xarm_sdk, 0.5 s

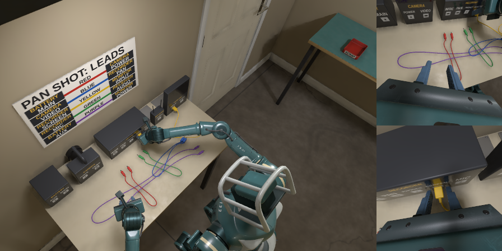R 686 -3 50, 62 0 -79, 0 -100 0, 34. L 433 303 160, 56 -27 -79, -44 -90 0, 38. Base. Camera 89 465 1316, 30 -46 -83, -74 -67 10
right.set_servo_cartesian([685.6, -3.2, 50.2, -179.9, -38.0, -0.3])
right.set_gripper_position(263)
left.set_servo_cartesian([433.4, 302.6, 160.1, -180.0, -38.2, -25.9])
left.set_gripper_position(297)
base.move(0.0, 0.0, 0.0)

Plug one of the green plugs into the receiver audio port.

right.set_servo_cartesian([624.1, 9.7, 87.1, -179.9, -38.1, 3.5])
right.set_gripper_position(294)
left.set_servo_cartesian([433.2, 302.4, 160.0, -180.0, -38.2, -25.9])
base.move(-0.1, -0.1, 0.0)
